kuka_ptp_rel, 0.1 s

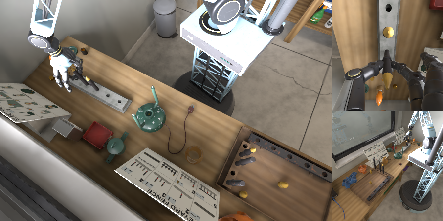R joints 33 48 -6 91 8 41 -57, 649 -447 155, 2 1 -100, 97 22 2, 14, tips 0 -22 175, 30 94 176, 0 16 178, -30 94 176. Torso joints 605. Base. Camera 681 312 974, -22 -28 -93, -68 73 -6

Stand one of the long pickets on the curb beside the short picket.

PTP_REL {A1 -0.02, A2 0.06, A3 0.02, A4 0.08, A5 0.01, A6 -0.13, A7 0.01}
GRIP(0.1)
